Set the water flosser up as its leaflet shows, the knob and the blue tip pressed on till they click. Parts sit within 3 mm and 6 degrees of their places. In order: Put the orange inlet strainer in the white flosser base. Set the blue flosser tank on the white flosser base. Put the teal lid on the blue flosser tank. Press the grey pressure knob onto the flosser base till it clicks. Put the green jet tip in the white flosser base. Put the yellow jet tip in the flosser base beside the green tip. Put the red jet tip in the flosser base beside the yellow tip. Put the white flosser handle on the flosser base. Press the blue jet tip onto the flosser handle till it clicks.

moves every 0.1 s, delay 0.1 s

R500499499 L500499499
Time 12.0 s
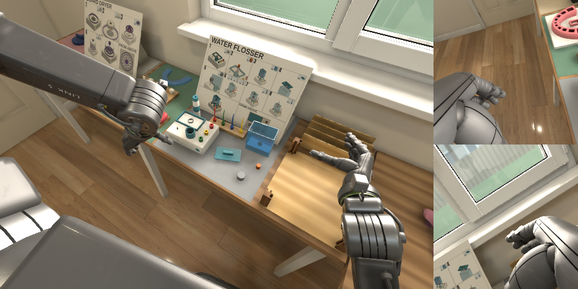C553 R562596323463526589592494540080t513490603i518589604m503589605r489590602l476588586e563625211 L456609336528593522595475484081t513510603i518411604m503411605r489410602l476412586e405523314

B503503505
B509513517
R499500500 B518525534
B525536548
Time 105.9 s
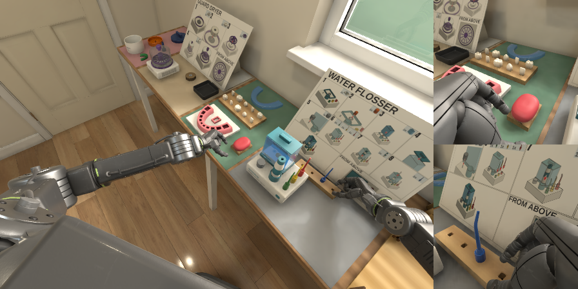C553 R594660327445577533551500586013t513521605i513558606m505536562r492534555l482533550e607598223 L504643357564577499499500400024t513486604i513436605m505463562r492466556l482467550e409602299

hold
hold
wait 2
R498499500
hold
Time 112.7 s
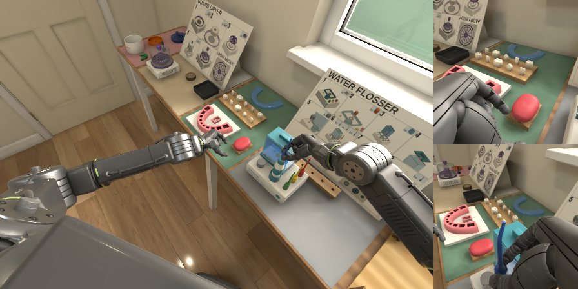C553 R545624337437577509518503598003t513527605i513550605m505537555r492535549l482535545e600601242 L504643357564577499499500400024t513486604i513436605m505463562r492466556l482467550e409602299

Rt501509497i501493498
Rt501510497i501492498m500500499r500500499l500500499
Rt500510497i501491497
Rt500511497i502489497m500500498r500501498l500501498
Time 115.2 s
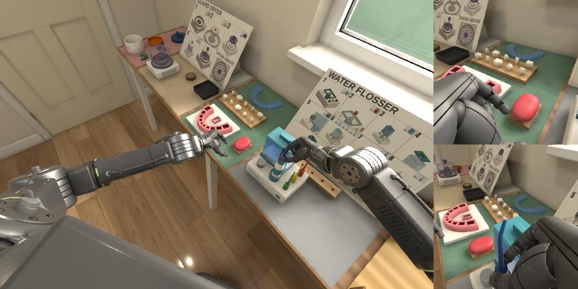C553 R545627337437577509518503598002t514528604i514549605m506538553r492536547l482535543e599602241 L504643357564577499499500400024t513486604i513436605m505463562r492466556l482467550e409602299

Rt500499500i499501500
Rt500498500i499501500
R501499499t500498500i499502500
R506497498t500494500i500506500m500500501r500499501l500500501
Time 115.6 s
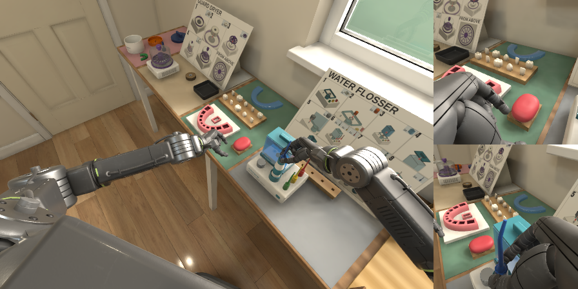C553 R545627337437577509518504598006t514526604i513551605m506538553r492536547l482535543e599602241 L504643357564577499499500400024t513486604i513436605m505463562r492466556l482467550e409602299

R514493497t499495500m500500502r500499504l500499503
R521490494t499497500i500504500m500499503r500499503l500499502
R527489490m500499507r500499505l501499504
R531492482r500499504l500500503
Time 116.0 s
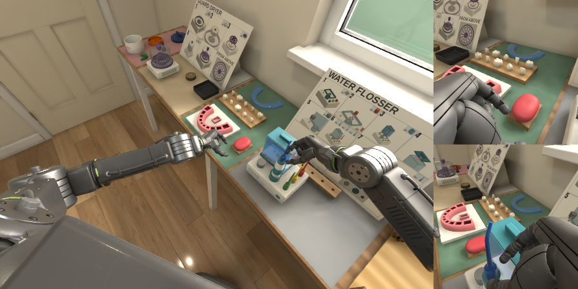C553 R549625336437577509518504598013t513521604i513557605m506538556r492535550l482534545e601600240 L504643357564577499499500400024t513486604i513436605m505463562r492466556l482467550e409602299

R533495475m500499504r500499504
R530497473m500500503l500500501
R525499475l501499502
R517499481r500500501
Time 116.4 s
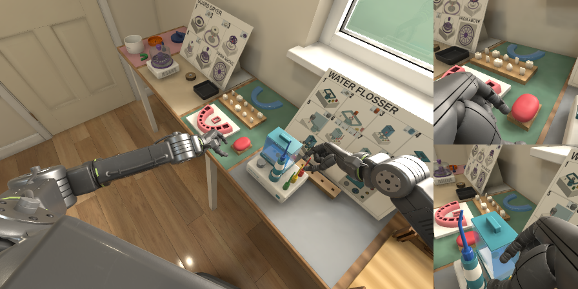C553 R559623329437577509518503598013t513521604i513557605m506536562r492534555l482534548e607596232 L504643357564577499499500400024t513486604i513436605m505463562r492466556l482467550e409602299

R511500486
hold
R503500495
hold
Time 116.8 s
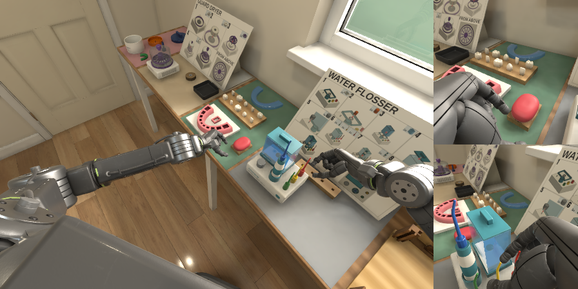C553 R563623324437577509518504598013t513521604i513557605m506537562r492534556l482533550e610593226 L504643357564577499499500400024t513486604i513436605m505463562r492466556l482467550e409602299

hold
hold
hold
hold
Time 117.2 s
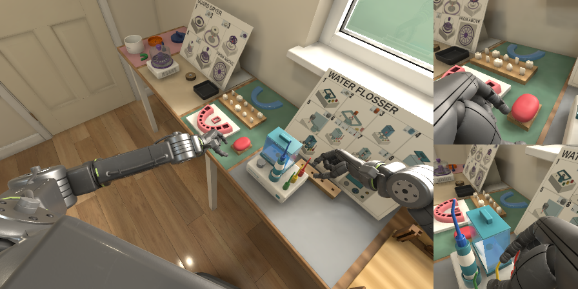C553 R563623324437577509518504598013t513521604i513557605m506537562r492534556l482533550e610593226 L504643357564577499499500400024t513486604i513436605m505463562r492466556l482467550e409602299

hold
hold
hold
hold
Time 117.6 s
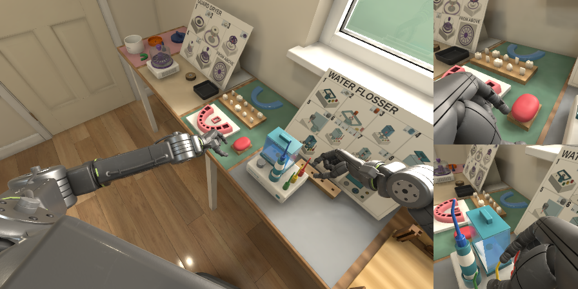C553 R563623324437577509518504598013t513521604i513557605m506537562r492534556l482533550e610593226 L504643357564577499499500400024t513486604i513436605m505463562r492466556l482467550e409602299

done
